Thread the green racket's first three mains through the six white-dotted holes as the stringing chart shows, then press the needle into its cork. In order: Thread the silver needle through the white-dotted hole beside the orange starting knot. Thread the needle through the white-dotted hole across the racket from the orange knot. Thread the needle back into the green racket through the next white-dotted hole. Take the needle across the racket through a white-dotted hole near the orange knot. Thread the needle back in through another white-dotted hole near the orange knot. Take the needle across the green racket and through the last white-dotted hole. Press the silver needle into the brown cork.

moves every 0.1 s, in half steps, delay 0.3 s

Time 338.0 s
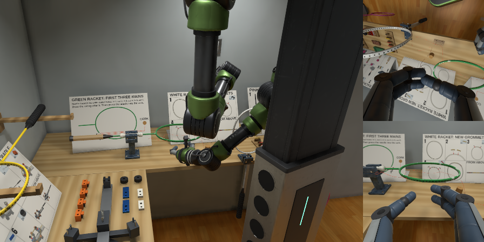C524 R504659531482524595597489521029t500476645i512522646m488522646e589580492 L544621542519588543406528483000t500505628i512495630m488496630e518584443

hold
hold
hold
hold
hold
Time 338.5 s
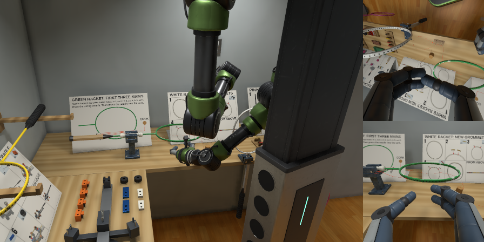C524 R504659531482524595597489521029t500476645i512522646m488522646e589580492 L544621542519588543406528483000t500505628i512495630m488496630e518584443

hold
hold
hold
hold
hold
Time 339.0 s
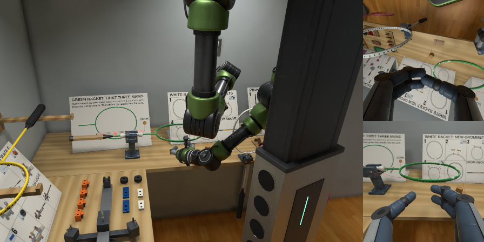C524 R504659531482524595597489521029t500476645i512522646m488522646e589580492 L544621542519588543406528483000t500505628i512495630m488496630e518584443

hold
hold
hold
hold
hold
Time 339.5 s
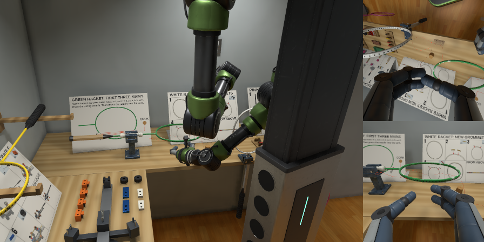C524 R504659531482524595597489521029t500476645i512522646m488522646e589580492 L544621542519588543406528483000t500505628i512495630m488496630e518584443

hold
hold
hold
hold
hold
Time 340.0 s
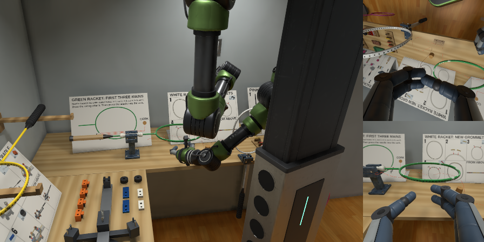C524 R504659531482524595597489521029t500476645i512522646m488522646e589580492 L544621542519588543406528483000t500505628i512495630m488496630e518584443

hold
hold
hold
hold
hold
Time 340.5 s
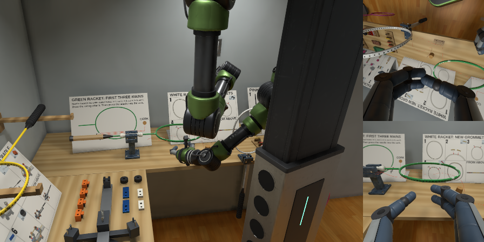C524 R504659531482524595597489521029t500476645i512522646m488522646e589580492 L544621542519588543406528483000t500505628i512495630m488496630e518584443

hold
hold
hold
hold
hold
